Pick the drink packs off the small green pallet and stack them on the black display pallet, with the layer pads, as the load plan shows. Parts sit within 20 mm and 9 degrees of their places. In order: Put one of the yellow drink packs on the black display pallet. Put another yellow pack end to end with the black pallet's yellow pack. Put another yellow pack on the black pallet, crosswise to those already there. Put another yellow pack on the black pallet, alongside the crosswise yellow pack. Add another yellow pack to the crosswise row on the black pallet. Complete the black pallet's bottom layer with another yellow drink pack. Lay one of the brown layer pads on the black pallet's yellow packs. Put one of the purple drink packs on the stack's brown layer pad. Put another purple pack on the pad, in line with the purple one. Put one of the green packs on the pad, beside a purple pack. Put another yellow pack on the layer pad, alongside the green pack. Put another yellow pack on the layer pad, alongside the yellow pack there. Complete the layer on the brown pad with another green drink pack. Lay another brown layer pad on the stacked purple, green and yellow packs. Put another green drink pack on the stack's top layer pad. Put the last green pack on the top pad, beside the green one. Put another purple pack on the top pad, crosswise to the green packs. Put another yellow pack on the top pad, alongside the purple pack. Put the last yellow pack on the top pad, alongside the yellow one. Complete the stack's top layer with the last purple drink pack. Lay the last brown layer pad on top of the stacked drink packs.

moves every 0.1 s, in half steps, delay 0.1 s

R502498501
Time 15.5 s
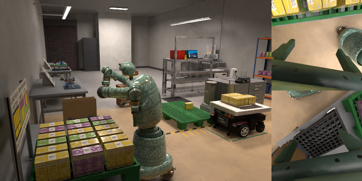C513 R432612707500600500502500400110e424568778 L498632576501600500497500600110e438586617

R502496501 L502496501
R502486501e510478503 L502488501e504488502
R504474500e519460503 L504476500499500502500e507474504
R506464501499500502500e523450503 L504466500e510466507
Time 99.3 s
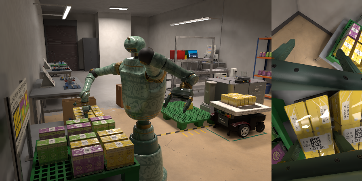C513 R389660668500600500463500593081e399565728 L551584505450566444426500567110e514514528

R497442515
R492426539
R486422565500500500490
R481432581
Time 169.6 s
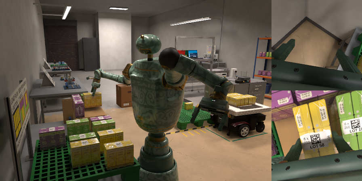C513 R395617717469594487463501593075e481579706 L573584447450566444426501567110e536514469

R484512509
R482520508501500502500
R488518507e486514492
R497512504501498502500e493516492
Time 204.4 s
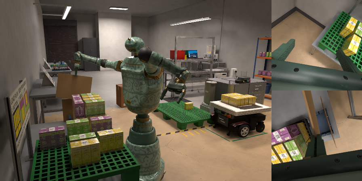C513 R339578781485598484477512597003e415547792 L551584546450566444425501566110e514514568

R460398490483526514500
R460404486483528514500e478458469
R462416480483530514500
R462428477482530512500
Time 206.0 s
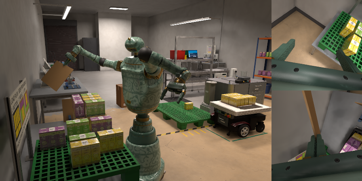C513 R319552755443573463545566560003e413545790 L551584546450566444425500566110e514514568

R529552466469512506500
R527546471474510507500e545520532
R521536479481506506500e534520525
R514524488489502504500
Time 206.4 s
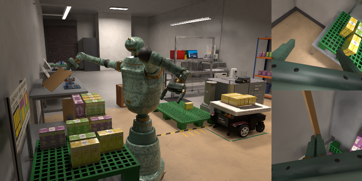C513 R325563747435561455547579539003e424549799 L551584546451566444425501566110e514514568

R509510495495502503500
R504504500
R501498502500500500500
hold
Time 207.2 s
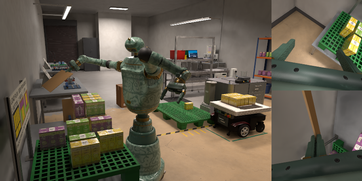C513 R326566746433557452546582534003e427551800 L551584546450566444425501566110e514514568

B499518493
B498524490
B497531488
B496537486
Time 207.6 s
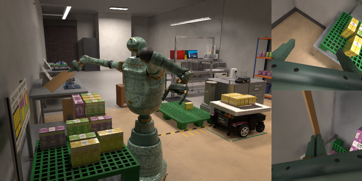C513 R333566744432557454547582533003e434551797 L553584538449566445427501568110e516514562

B496543484
B496547482
B495551480
B495554479
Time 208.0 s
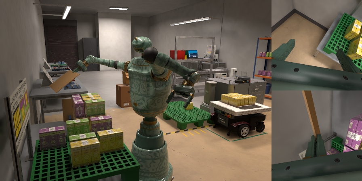C513 R348566738430557458549582530003e450551787 L557584522447566448430501572110e521514549

B495556479
B495556479
B495556478
B495555478
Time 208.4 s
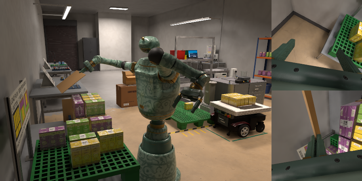C513 R367566730427557462550582527003e472551773 L562584501443566451435500576110e527514531

B495552480
B496549481
B496545483
B496541485
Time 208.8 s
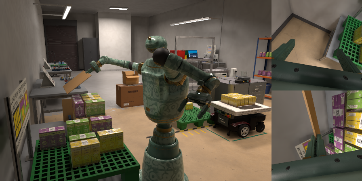C513 R384566722425557467552582524003e491551758 L565584482440566455440500580110e532514513

B497535487
B497529489
B498522491
R500500503 B499515494
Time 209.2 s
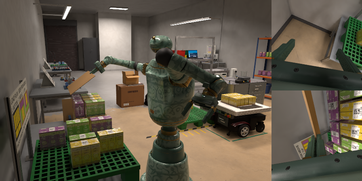C513 R394566716424557469553582522003e504551747 L566584469439566457443500582110e535514501

hold
hold
hold
hold
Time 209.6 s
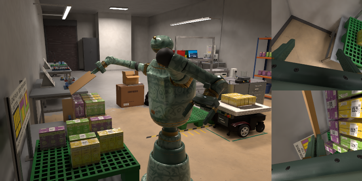C513 R396566715424557470553582521003e507551744 L566584467438566457443501582110e535514497

hold
hold
hold
R516510499
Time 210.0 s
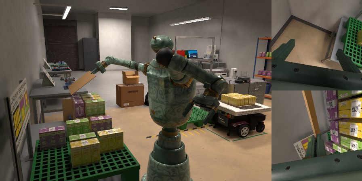C513 R396566715424557470553582522003e507551744 L566584467438566457443500582110e535514497

R534520496
R551532494
R557544494
R543552493499500499500
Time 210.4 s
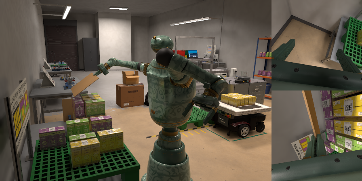C513 R404572714423557470553582522003e513552746 L566584467438566457443500582110e535514497

R520550492
R503540492
R496528496500500500531
R499514499
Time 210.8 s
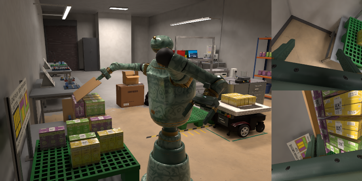C513 R407582713424557470553582521004e519553747 L566584467438566457443501582110e535514497

hold
hold
R500502500
R506518503e503510500
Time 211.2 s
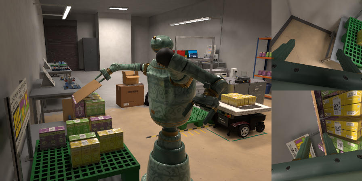C513 R407583713424557470553582521034e519553746 L566584467438566457443500582110e535514497

R513536505
R518548508
R521558508
R520564506
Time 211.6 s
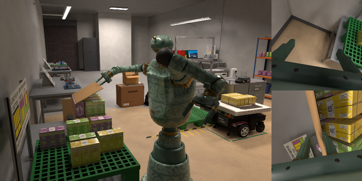C513 R410591714424557470553582521034e521555747 L566584467438566457443500582110e535514497

R517566506
R513566505e503512500
R510566505e497514500
R506564503e493512498 Le500498500
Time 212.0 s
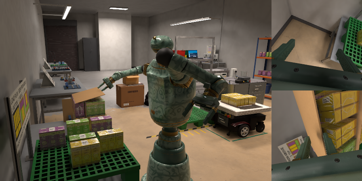C513 R413605715424557470553582521034e523556747 L566584467438566457443500582110e535514498

R504558502
R503546500
R501532501
R500514500
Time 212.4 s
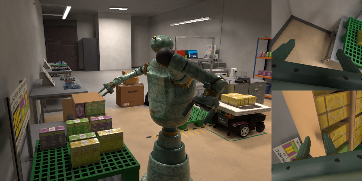C513 R414617715424557470553582521034e521558746 L566584467438566457443500582110e535514497

R501504501
hold
hold
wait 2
R499500499
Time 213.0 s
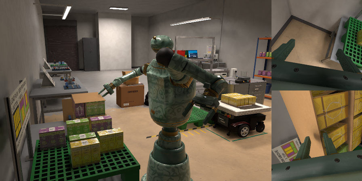C513 R414618715424557470553582521034e520558746 L566584467438566457443500582110e535514497

hold
hold
hold
R520494506
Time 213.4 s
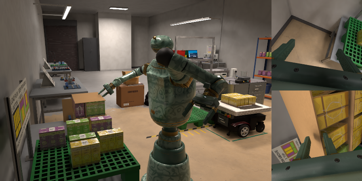C513 R413618715424557470553582521034e520558746 L566584467438566457443500582110e535514497

R538488514
R542488516
R533488513500498500500
R518474502500494497500
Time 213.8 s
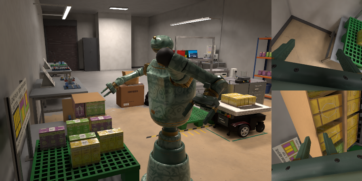C513 R420616718424557470553582521034e527558747 L566584467438566457443500582110e535514497

R506456492503490494500e514494501
R494440467507486490500e487482501
R485436440510480488508
R478450417512476486500
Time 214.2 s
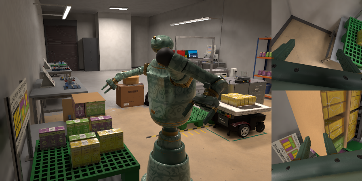C513 R421606714429562466555578529034e529556747 L566584467438566457443501582110e535514497

R473466405513474488510
R471482404516472488500
R473492408518472487511
R475498414519470488500
